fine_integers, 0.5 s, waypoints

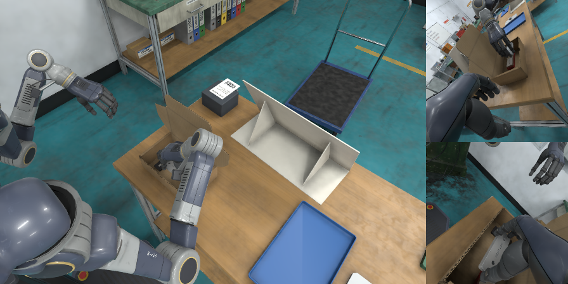R 406 -65 939, -1 2 -100, -23 97 2, 83, tips 15 -1 125, 21 86 129, 3 107 125, -13 98 122, -28 98 106. L 359 255 1016, 14 -12 -98, -43 89 -17, 60, tips 15 -9 125, 21 -84 125, 4 -84 126, -12 -85 122, -27 -87 109. Base. Camera 150 -492 1708, 44 43 -79, 69 -72 0
40608,-6527,93884,3669,-31129,-332,8276,1516,-95,12543,2120,8633,12887,343,10729,12537,-1301,9803,12163,-2806,9839,10551,35900,25466,101577,-6850,29469,-2307,5966,1491,-949,12470,2111,-8414,12548,436,-8415,12586,-1247,-8481,12150,-2728,-8723,10913,0,0,0

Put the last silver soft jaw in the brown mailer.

40108,-5991,89558,3644,-31148,-368,6758,1491,3373,12444,1760,8512,12886,734,7881,12591,-1100,8834,12245,-2812,9852,10574,35890,25452,101579,-6850,29465,-2310,5999,1499,-930,12469,2108,-8435,12548,439,-8435,12589,-1243,-8523,12151,-2729,-8736,10915,-11,34,2
